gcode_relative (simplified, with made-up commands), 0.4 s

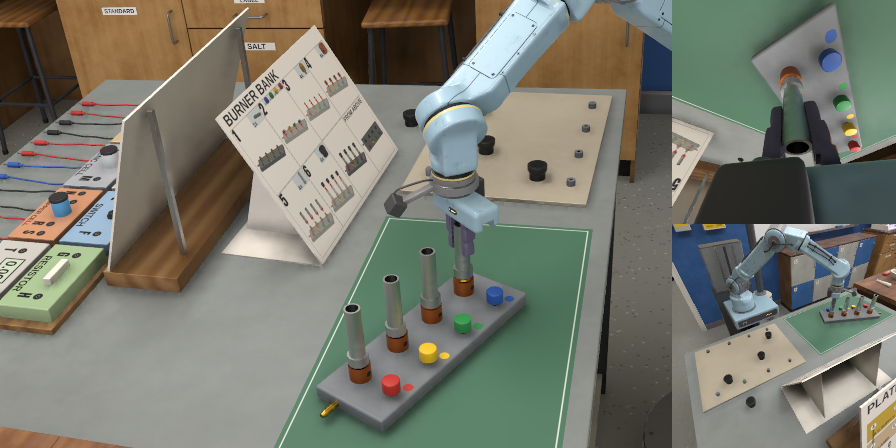R 511 391 113, 0 0 -100, -74 67 0, 21. Base. Camera 257 1522 860, 31 -80 -52, -95 -30 -11

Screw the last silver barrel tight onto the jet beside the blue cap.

G91 G1 X0.8 Y-0.2 Z0.3 A0.0 B0.0 C0.7 S36.0
